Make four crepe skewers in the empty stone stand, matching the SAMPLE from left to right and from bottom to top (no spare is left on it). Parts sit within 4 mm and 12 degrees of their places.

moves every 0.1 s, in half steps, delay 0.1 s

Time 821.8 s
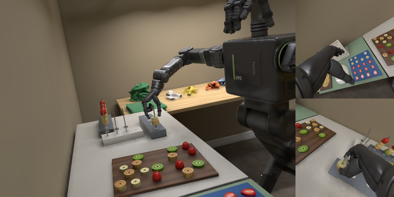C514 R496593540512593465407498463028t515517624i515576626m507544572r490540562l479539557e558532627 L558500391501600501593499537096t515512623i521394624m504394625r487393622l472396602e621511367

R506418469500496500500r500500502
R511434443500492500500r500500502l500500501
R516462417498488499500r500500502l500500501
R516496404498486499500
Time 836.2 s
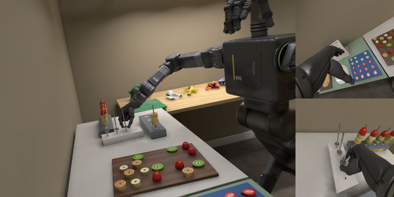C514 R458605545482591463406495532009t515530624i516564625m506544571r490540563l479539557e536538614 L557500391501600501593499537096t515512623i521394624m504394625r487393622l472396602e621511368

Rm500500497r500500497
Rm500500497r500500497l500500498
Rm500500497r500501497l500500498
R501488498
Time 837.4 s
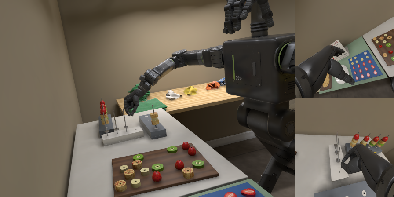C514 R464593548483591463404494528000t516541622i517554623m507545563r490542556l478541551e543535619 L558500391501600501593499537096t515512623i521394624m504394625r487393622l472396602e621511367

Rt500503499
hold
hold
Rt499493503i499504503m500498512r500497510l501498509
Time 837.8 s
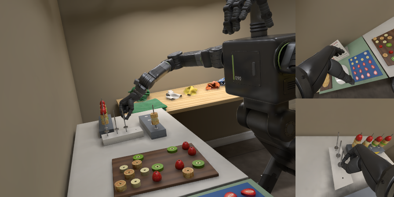C514 R460595545483591463405495531000t516542622i517554623m507545563r490543556l478541551e539536617 L557501391501600501593499537096t515512623i521394624m504394625r487393622l472396602e621511367

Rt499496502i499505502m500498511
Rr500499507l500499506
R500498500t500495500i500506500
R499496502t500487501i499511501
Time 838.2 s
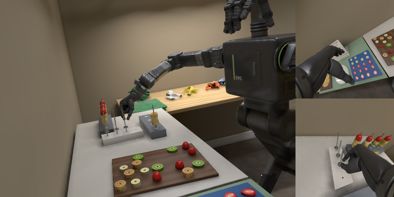C514 R460595545483591463405495531000t515538624i516558625m507543573r490540565l479539559e539536617 L558500391501600501593499537096t515512623i521394624m504394625r487393622l472396602e621511368

Rt500485501i499513501m500500501r500500501l500500501
hold
hold
R503490500
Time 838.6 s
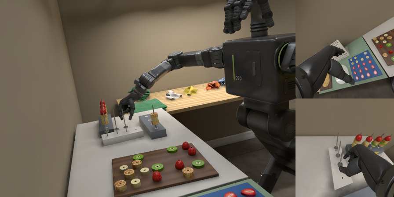C514 R460595546483591463405495531019t515523625i515571626m507543574r490540566l478539560e540536617 L558500391501600501593499537096t515512623i521394624m504394625r487393622l472396602e621511368

R501466498
R500442500
R500426500
R503428500
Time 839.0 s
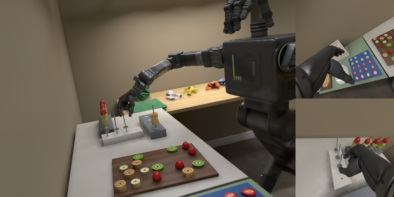C514 R460588546483591463405495531021t515522625i515572626m507543575r490540566l478539560e540535617 L557500391501600501593499537096t515512623i521394624m504394625r487393622l472396602e621511368

R501442498
R501462498
hold
hold
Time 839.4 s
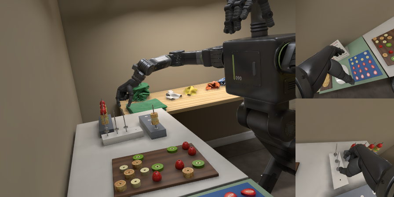C514 R460576546483591463405495531021t515522625i515572626m507543575r490540566l478539560e541533618 L558500391501600501593499537096t515512623i521394624m504394625r487393622l472396602e621511368

hold
R499480502500506500500
R498466503500514500500
R496480502500514500500
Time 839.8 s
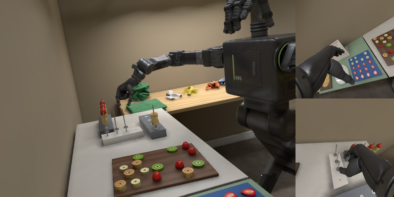C514 R460575546483591463406495532021t515522625i515572626m507543575r490540566l478539560e541533618 L558500391501600501593499537096t515512623i521394624m504394625r487393622l472396602e621511368

R493502502500510500500
R495506504500506500500
R499502502
hold
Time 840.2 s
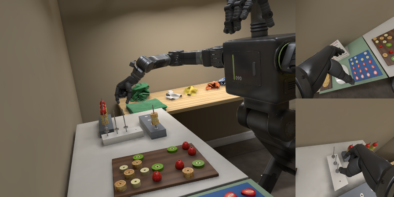C514 R459573546480591465408495540021t515522625i515572626m507543575r490540566l478539560e539533617 L558500391501600501593499537096t515512623i521394624m504394625r487393622l472396602e621511368

hold
R499512494
R499528489
R498550486
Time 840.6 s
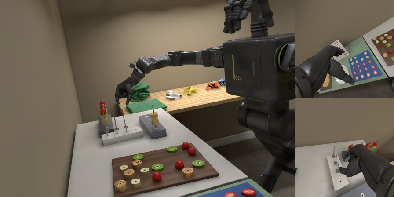C514 R459575546480591465408495540021t515522625i515572626m507543575r490540566l478539560e539533616 L558500391501600501593499537096t515512623i521394624m504394625r487393622l472396602e621511368

R497570488
R498586493e489512491
R500592497e490510493
R500582500
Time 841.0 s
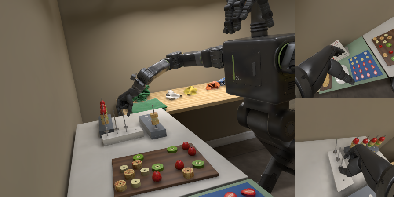C514 R458589544480591465408495540021t515522625i515572626m507543575r490540566l478539560e537536615 L558500391501600501593499537096t515512623i521394624m504394625r487393622l472396602e621511368

R502570501
R502548501
R500526500
R500510500
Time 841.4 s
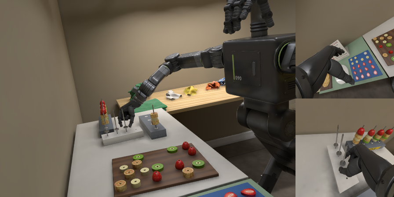C514 R458604544480591465408495540021t515522625i515572626m507543575r490540566l478539560e535539613 L557500391501600501593499537096t515512623i521394624m504394625r487393622l472396602e621511367

hold
R500500500
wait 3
Rt500508500i500493500
Rt500513500i501488500
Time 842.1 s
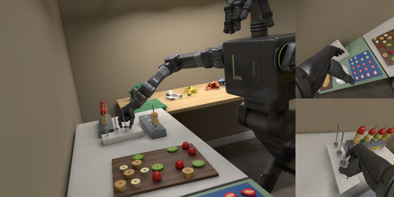C514 R458606544480591465408495540021t515522625i515572626m507543575r490540566l478539560e534539612 L558500391501600501593499537096t515512623i521394624m504394625r487393622l472396602e621511367

Rt500510500
Rt500505499i500496499m500500499r500500499l500500499
Rt501508497i501493497m500500497r500500497l501500497
Rt501511496i501490496
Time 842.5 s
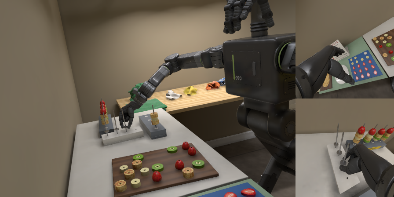C514 R458606544480591465408495540010t515529625i515565626m507543575r490540566l478539560e534539613 L558500391501600501593499537096t515512623i521394624m504394625r487393622l472396602e621511367

Rm500500497r500500497l501500497
Rt501512497i502488497m500500497r500500497
Rm500500497r500500497l500500498
Rm500500497r500500497l500500498
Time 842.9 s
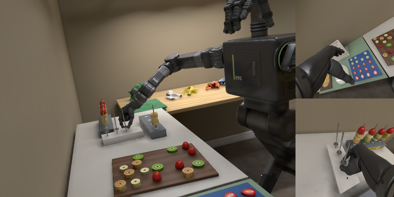C514 R458606544480591465408495540008t515530624i515564625m507544570r490540562l479539556e534539613 L558500391501600501593499537096t515512623i521394624m504394625r487393622l472396602e621511367

hold
R501486498i501489497m500500497r500501497l500501498
R501468498
R506452502500498500500m500500497l500501498
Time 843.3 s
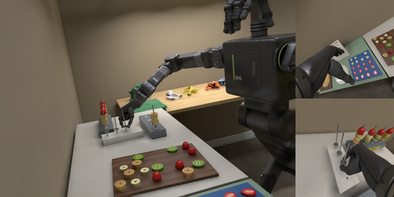C514 R458604544480591465409495540008t515530624i515564625m507544566r490541558l479540553e535539613 L557500391501600501593499537096t515512623i521394624m504394625r487393622l472396602e621511367

R514442505500496500500m500500497r499501498l500501498
R536446515499486502500
R568458527499474502500m500501499r500501499l500501499
R593478536497466500500
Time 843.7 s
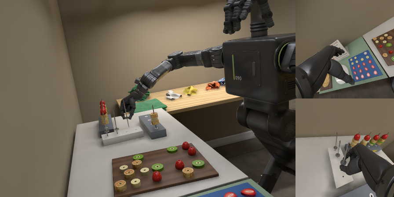C514 R463593546482591463406495533008t515531624i515564625m507544563r490542556l478541551e540536617 L557501391501600501593499537096t515512623i521394624m504394625r487393622l472396602e621511367

R602494538496462502500
R596508536496462502500
R584518532497468500500
R562518525497476500500e568490517
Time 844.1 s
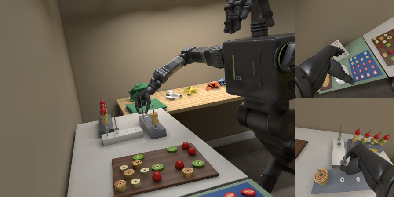C514 R484593554491590458401493508009t515531624i515564625m507544563r490542556l478542551e562532628 L558500391501600501593499537096t515512623i521394624m504394625r487393622l472396602e621511367

R541514516497482500500
R524508508
R509502502501496498500
R500502500501498498500
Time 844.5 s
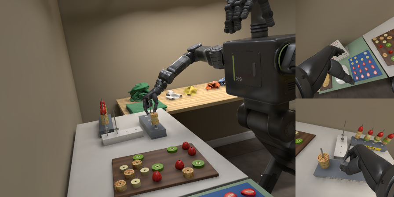C514 R493595558495590456400493497009t515531624i515564625m507544563r490542556l478542551e573530631 L558500391501600501593499537096t515512623i521394624m504394625r487393622l472396602e620511368

R498500499
hold
R498500499
R498506499
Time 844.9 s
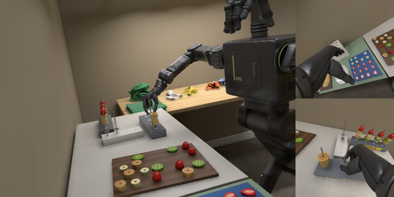C514 R493595558496590456400493497009t515531624i515564625m507544563r490542556l478542551e573529631 L558500391501600501593499537096t515512623i521394624m504394625r487393622l472396602e620511368

R500508497501500498500
R500508497
R498504499
hold
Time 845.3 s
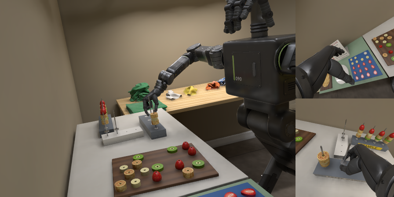C514 R493597558496590456400494497009t515531624i515564625m507544563r490542556l478542551e572530630 L558500391501600501593499537096t515512623i521394624m504394625r487393622l472396602e620511368

hold
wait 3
R497498498
hold
hold
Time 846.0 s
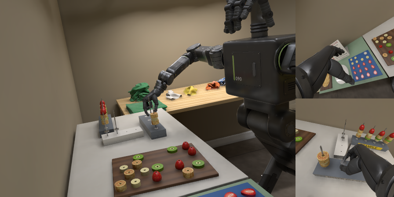C514 R493597557496590456400494497009t515531624i515564625m507544563r490542556l478542551e571530630 L558500391501600501593499537096t515512623i521394624m504394625r487393622l472396602e620511368

hold
R501504498
R501508498
hold
hold
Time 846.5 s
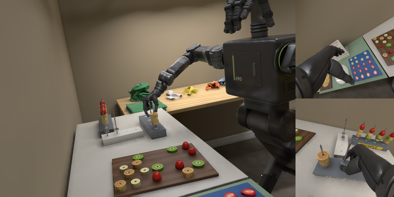C514 R493598557496590456400494496009t515531624i515564625m507544563r490542556l478542551e571530630 L558500391501600501593499537096t515512623i521394624m504394625r487393622l472396602e620511368

hold
R501506498
R501512498
R501518498
R500522500
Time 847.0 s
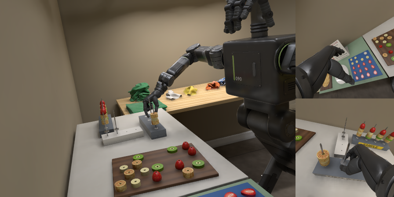C514 R493600557496590456400494496009t515531624i515564625m507544563r490542556l478542551e571530630 L558500391501600501593499537096t515512623i521394624m504394625r487393622l472396602e620511368

R498520499
R498516499t500509498i501491498r500501500
R498508499t500503499i500497499
R498502499t500499500i500501500r500499500
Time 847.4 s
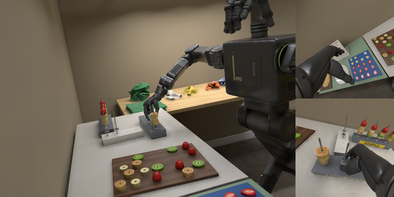C514 R493604557496590456400494496009t515531624i515565626m507544563r490542556l478542551e569531630 L558500391501600501593499537096t515512623i521394624m504394625r487393622l472396602e620511368

Rt500499500i500501500r500499500
Rt500498500i500502500
Rt500498500i500502500
Rt500494500i500505500m500500502r500500501l500499501
Rt500493500i500505500m500499506r500498503
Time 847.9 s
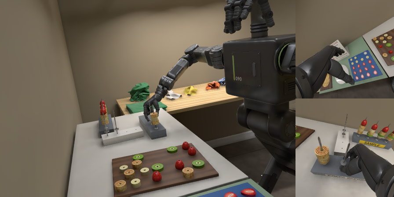C514 R493604557496590456400494497014t514527624i515568626m507545563r490542556l478542551e569531630 L558500391501600501593499537096t515512623i521394624m504394625r487393622l472396602e620511368

Rt501495500m500498507r500499506l501498505
Rm499499507r500499504l501499503
Rm499500505r500500503l501499505
Rm500500502r500500502l500499504
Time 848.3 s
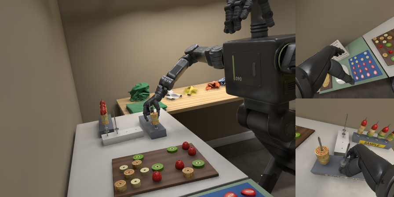C514 R493604557496590456400494497021t515522624i515572626m506543572r491540561l479540555e569531630 L558500391501600501593499537096t515512623i521394624m504394625r487393622l472396602e620511368

Rm500501502l500499504
Rr500500502l500500502
Rr500500502
hold
Rr499500502
hold
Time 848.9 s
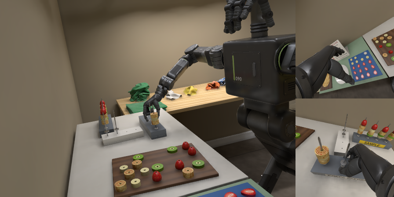C514 R493604557496590456400494497022t515521624i515573626m506544574r490540566l479539559e569531630 L558500391501600501593499537096t515512623i521394624m504394625r487393622l472396602e620511368

hold
R500476500t500495500i500505500
R498448499t500491500i500509500
R500420497
R500402493e528490506
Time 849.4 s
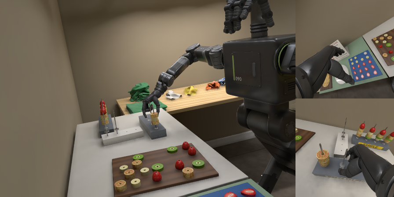C514 R493599557496590456400494497029t515517625i515577626m506544574r490540566l479539560e571530630 L558500391501600501593499537096t515512623i521394624m504394625r487393622l472396602e620511368

R499394482500496500500e516500502
R495400464500492500500
R494428435501484498500
R493450407503478500500
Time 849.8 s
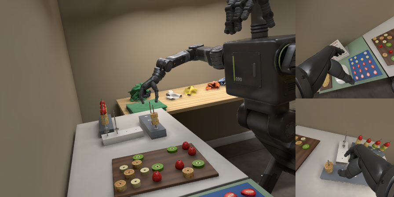C514 R493576552497590457400494493035t515513624i515581626m506544574r490540566l479539560e573529631 L558500391501600501593499537096t515512623i521394624m504394625r487393622l472396602e620512368

R497484392504476498500
R502508388503476500500
R509526393503476500500e406514461
R515534398503476500500e412512453
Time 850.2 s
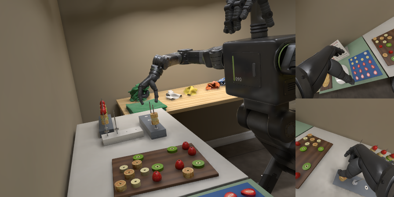C514 R493573533505591459403495477035t515513624i515581626m506544574r490540566l479539560e554533625 L558500391501600501593499537096t515512623i521394624m504394625r487393622l472396602e620511368

R521544400503476500500e418514450
R527552405503478500500e426526448
R531556410502478501500e433528443
R534562413502480501500e438534443
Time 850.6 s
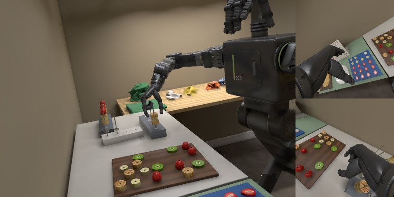C514 R498584509513592463409496458035t515513624i515581626m506544574r490540566l479539560e536537614 L558500391501600501593499537096t515512623i521394624m504394625r487393622l472396602e621511367

R538564418503480500500
R539562426503480500500
R536556440500484500500
R532548452500488500500
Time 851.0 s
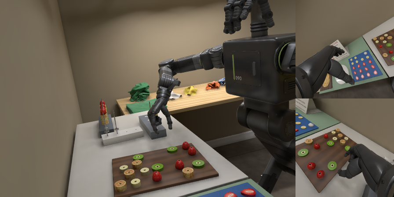C514 R506598492519593467417497445035t515513625i515581626m506544574r490540566l479539560e524544601 L557500390501600501593499537096t515512623i521394624m504394625r487393622l472396602e621511368

R524536465500490500500
R517524478502492501500
R509512492
R504502498500500500500
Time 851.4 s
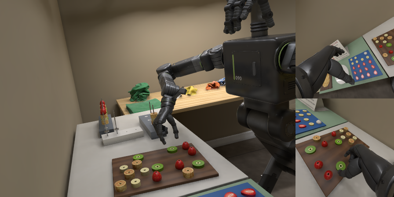C514 R511605486521593469420498440035t515513625i515581626m506544574r490540566l479539560e520550594 L558500390501600501593499537096t515512623i521394624m504394625r487393622l472396602e621511367

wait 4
R500500503
R499500504
hold
R500498503
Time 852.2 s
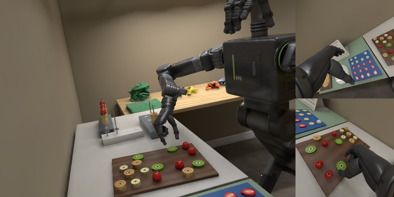C514 R511606486521593469420498440035t515513624i515581626m506544574r490540566l479539560e520551594 L558501390501600501593499537096t515512623i521394624m504394625r487393622l472396602e621511367

hold
hold
R502512501
R502528501
R500536500
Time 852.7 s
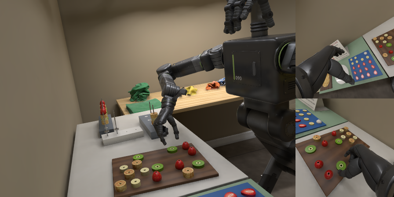C514 R511606486520593469420498440035t515513625i515581626m506544574r490540566l479539560e520551594 L558500390501600501593499537096t515512623i521394624m504394625r487393622l472396602e621511367

R500534500
R500528500
R500518500t500504500i500497500
R502508501t500510500i500492500
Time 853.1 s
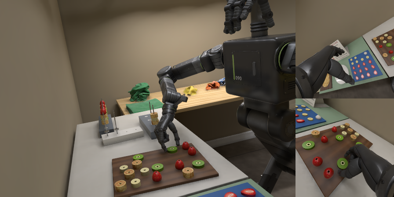C514 R511614486521593469420498440035t515513625i515581626m506544574r490540566l479539560e521555593 L558500390501600501593499537096t515512623i521394624m504394625r487393622l472396602e621511367

R500502503t500512500i500488500
Rt500503500i500497500
Rt500506499i501493499m500500498r500500498l500500499
Rt500510498i501489498m500500497r500500497l501500497
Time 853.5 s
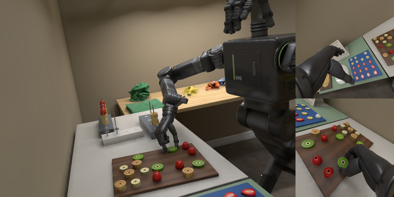C514 R511615486521593469420498440023t515521625i515574626m506544574r490540566l479539560e521556593 L558500390501600501593499537096t515512623i521394624m504394625r487393622l472396602e621511367

Rt501511498i501489498m500500497
Rt501512497i501488497m500500497r500500497l501501497
Ri501487497m500500497r500500497
R500496500t501512498m500500497l500500498
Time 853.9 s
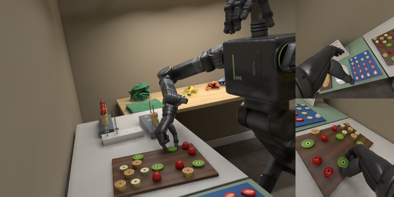C514 R511615486521593469420498440021t515522624i515573625m506544570r490540563l479539556e521556593 L558500390501600501593499537096t515512623i521394624m504394625r487393622l472396602e621511367

R498478503i501488498m500500497r500500497l500500498
R494456511500502500500
R481436528500508500500m500500497r500501497l500501498
R472424544500512500500
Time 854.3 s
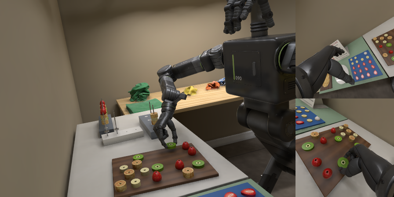C514 R510611487520593469420498440021t515522624i514573625m506544567r490540559l479540554e521553594 L557501390501600501593499537096t515512623i521394624m504394625r487393622l472396602e621511367

R465422559500516500500m500500497r500501498l500501498
R465428566500516500500
R465432572500518500500
R466434574500518500500i502488498m500501499r500502499l500501499
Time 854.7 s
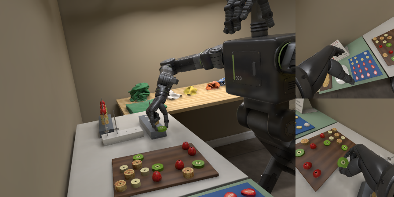C514 R502593500516593467413497451021t515522624i514573625m506544563r490541557l478541551e527544604 L558500391501600501593499537096t515512623i521394624m504394625r487393622l472396602e621511367

R468438578500520500500
R471442581500520500500
R474446586501520498500
R476452590501520498500
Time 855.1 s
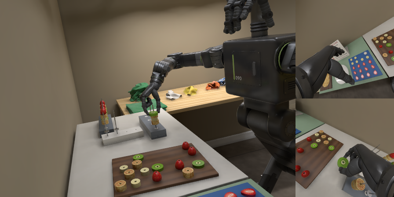C514 R496582515511593465407497463022t515522624i515573625m506545562r490543556l478542551e538537615 L558500391501600501593499537096t515512623i521394624m504394625r487393622l472396602e621511367

R481460594500522500500
R487470599500522500500
R495478599500522500500
R498488594500522500500e577492531
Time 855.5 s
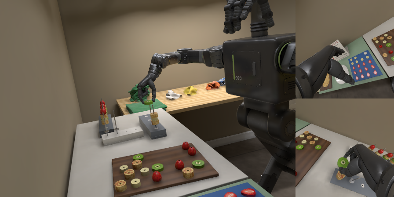C514 R492573535506593463402497478022t515522624i515573625m506545562r490543556l478542551e553532625 L558500391501600501593499537096t515512623i521394624m504394625r487393622l472396602e621511367

R501500584500520500500
R502508570500516500500
R504514548501512498500
R503510530501508498500
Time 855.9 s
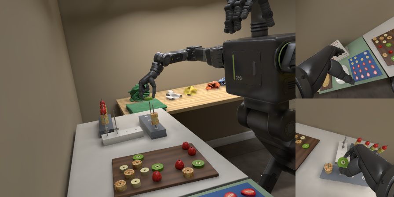C514 R492573555500593463400497494022t515522624i515573625m506545562r490543556l478542551e569530630 L558500391501600501593499537096t515512623i521394624m504394625r487393622l472396602e621511367

R500506513
hold
hold
hold
hold
